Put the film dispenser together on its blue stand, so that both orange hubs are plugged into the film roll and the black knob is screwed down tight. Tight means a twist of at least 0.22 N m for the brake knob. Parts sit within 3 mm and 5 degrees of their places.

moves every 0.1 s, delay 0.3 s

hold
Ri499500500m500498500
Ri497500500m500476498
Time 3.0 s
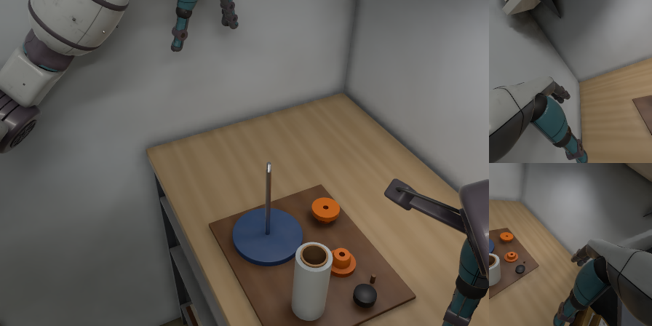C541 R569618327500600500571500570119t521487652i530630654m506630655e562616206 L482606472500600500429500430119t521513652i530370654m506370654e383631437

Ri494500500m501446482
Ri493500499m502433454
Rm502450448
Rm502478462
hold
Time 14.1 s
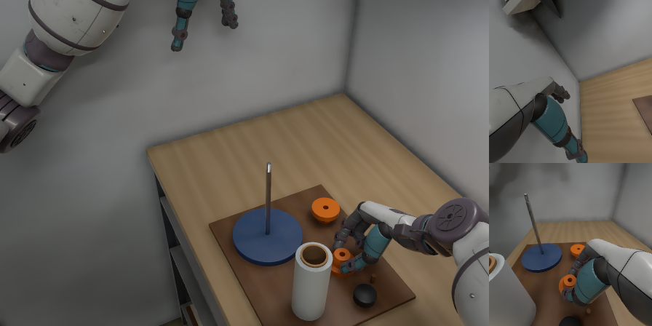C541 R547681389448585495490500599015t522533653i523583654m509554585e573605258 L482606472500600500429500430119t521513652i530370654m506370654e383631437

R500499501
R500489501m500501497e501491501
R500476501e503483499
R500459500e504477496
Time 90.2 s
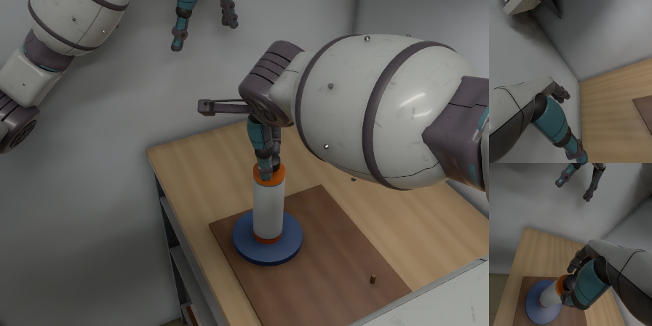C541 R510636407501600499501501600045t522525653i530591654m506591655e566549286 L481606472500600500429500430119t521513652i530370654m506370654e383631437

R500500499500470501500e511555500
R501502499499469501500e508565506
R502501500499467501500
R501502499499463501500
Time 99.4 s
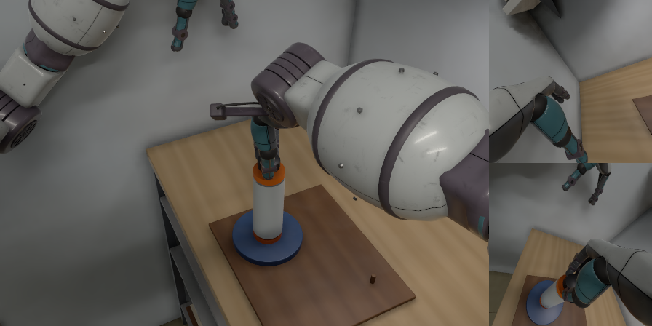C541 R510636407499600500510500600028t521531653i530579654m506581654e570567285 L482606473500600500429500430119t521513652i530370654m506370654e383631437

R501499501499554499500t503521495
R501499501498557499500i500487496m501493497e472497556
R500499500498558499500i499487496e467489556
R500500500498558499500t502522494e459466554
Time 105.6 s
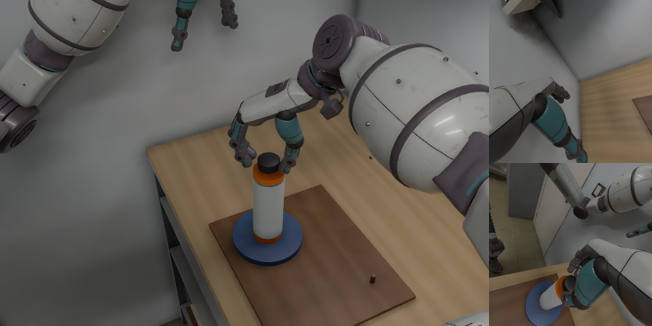C541 R510636406500600500407500536046t521524653i529591654m506591654e568583294 L482606472500600500429500430119t521513652i530370654m506370654e383631437

hold
R500500501500501499500t500503500i500498500m500498500
R500500500500502499500t500506500i500494500m500494500
R500500500500503500500t500509500i500491500m500491500
R500500500500504500500t500511500i500489500m500489500e501496497
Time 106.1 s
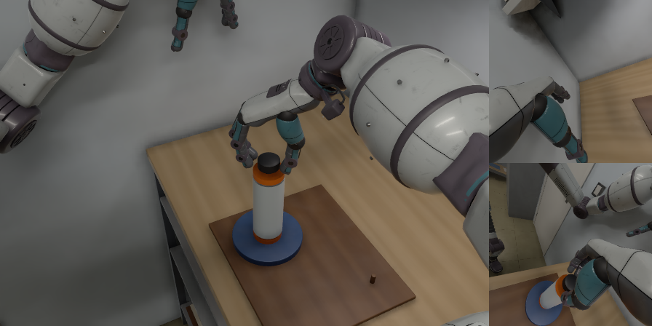C541 R511636406500600500407500536046t521524653i529591654m506591654e568584294 L482606472500600500429500430119t521513652i530370654m506370654e383631437

R500500500500508500500t501503499i501500500m500501500e503494492
R499500500500515500500t502512497i500496498m500501499
R499500500500525500500t503525492i500488495m500497497
R499499501501534500500t504531490i499483495m500492497e507476476
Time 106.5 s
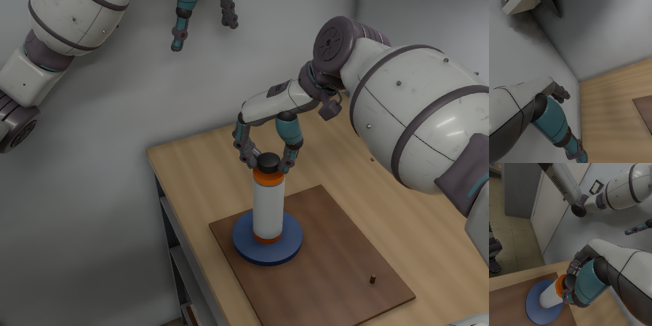C541 R511636406500600500408500540033t521530654i529583655m506583655e568583293 L482606472500600500429500430119t521513652i530370654m506370654e383631437

R498498501501536500500i499484495
R498498501501534500500t503531490i499481494m501491497
R498498502501533500500m501490497
R498498502501532500500
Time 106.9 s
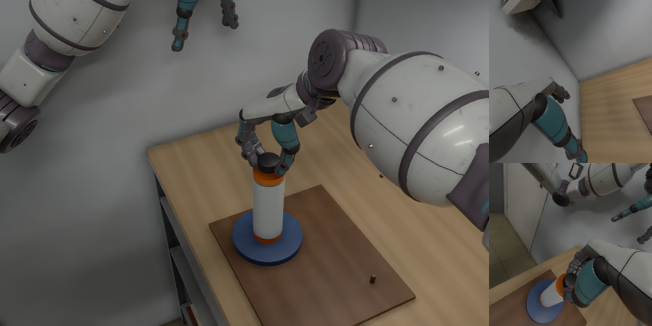C541 R511637406500600499427501568030t521533652i530583653m506583653e570577286 L482606472500600500429500430119t521513652i530370654m506370654e383631437

R499498502501532500500e498484499
R499498502501533499500
R499499503501535499500
R499498503500536499500
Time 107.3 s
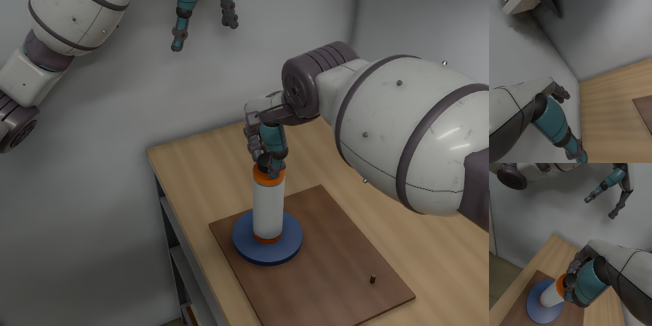C541 R511637407499600499473501596029t521533653i530582653m506583653e570565282 L482606472500600500429500430119t521513652i530370654m506370654e383631437

R500498503500532499500
R500498502500526499500e492492519
R500498502500522499500
R500498502500520499500
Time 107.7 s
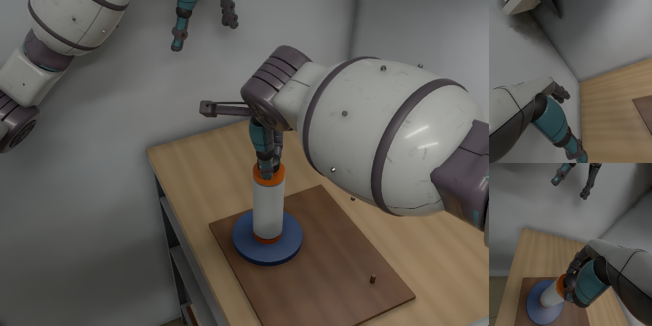C541 R510637407499600500516500599029t520533653i530582653m506583654e569563285 L482606472500600500429500430119t521513652i530370654m506370654e383630437

R500498502499520499500
R500499502499520499500
R500498502499520499500e489494522
R500498502499520499500
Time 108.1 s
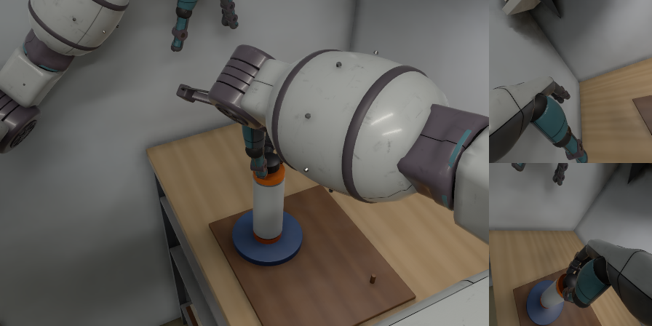C541 R511637407499600501552500586029t520533653i530582653m506583654e566562293 L482606472500600500429500430119t521513652i530370654m506370654e383631437

R500498502499521499500
R501498502499521499500t506532490
R501498502499520499500e488497522
R501498502499520499500
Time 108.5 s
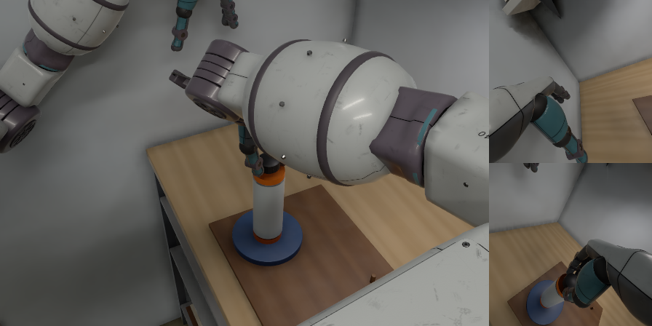C541 R511637408499600501574500567029t520533653i530581653m506583654e562561302 L482606472500600500429500430119t521513652i530370654m506370654e383630437

R501498501499520499500
R501498502499520500500e488498519
R501498502499521500500
R501498501499521500500e486493519
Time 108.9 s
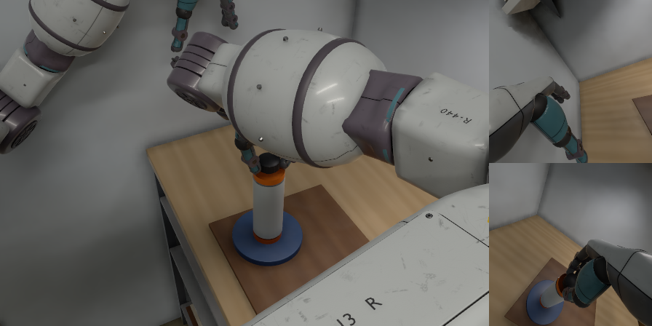C541 R511637408500600501589500546029t520533653i530581653m506583654e559561308 L482607472500600500429500430119t521513652i530370654m506370654e383631437

R501499501499520499500e484483518
R501498501499520499500e482478518
R501498501499521500500
R501498501499521500500e490498513
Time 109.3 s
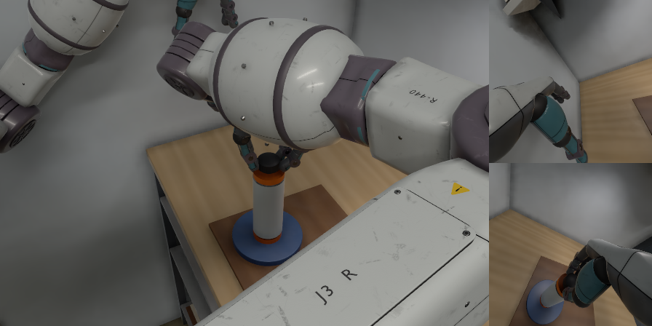C541 R511637408499600501598501518029t520533653i530581653m506583654e555560315 L482606472500600500429500430119t521513652i530370654m506370654e383630437

R501498500499520500500e487491515
R501498500499520500500e484484513 Le499499500
R501498500499515500500
hold
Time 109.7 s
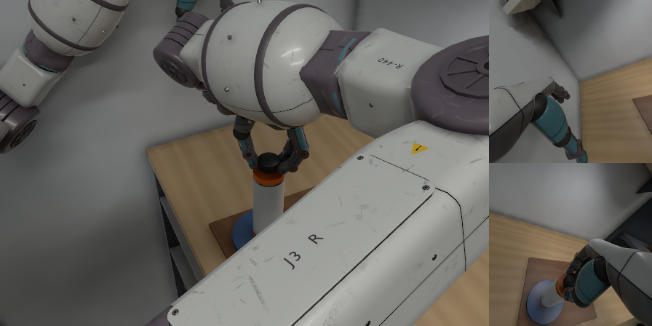C541 R511637408500600501599500486029t519533653i530581653m506583654e548554323 L482606472500600500429500430119t521513652i530370654m506370654e383631437

hold
Rt509531490i499482495m501489496
R500500499500500500500
hold
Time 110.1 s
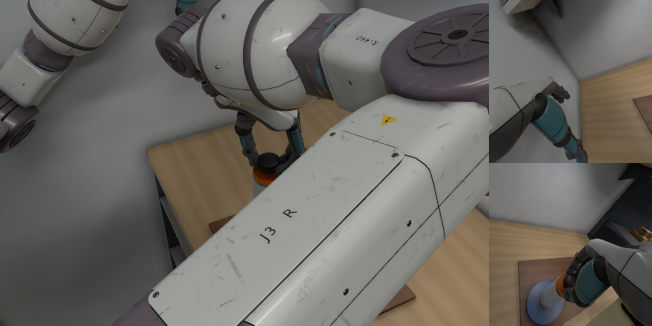C541 R511637408500600500595500470029t518533653i530581653m506584654e545552325 L481606473500600500429500430119t521513652i530370654m506370654e383630437

hold
hold
hold
R500500500500500500500
